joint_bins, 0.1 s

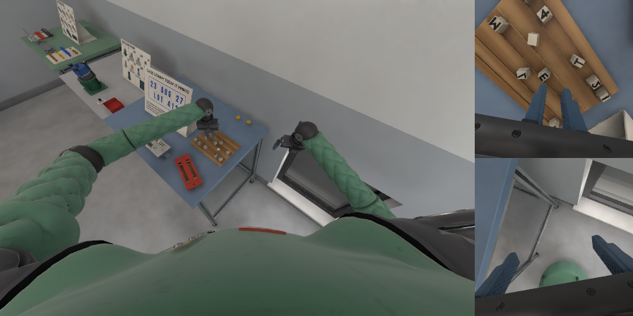R joints 0 39 -14 126 35 -92 44, 584 -311 107, 28 8 -96, -18 -97 -14, 110. L joints 52 33 -73 97 58 -88 52, 739 88 78, 0 0 -100, 14 99 0, 22. Torso joints 914. Base. Camera 131 -9 798, 52 -5 -85, -10 -99 0

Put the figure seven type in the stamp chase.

128 128 128 128 128 128 128 255 125 123 130 127 124 125 147 51 128 128 128 128
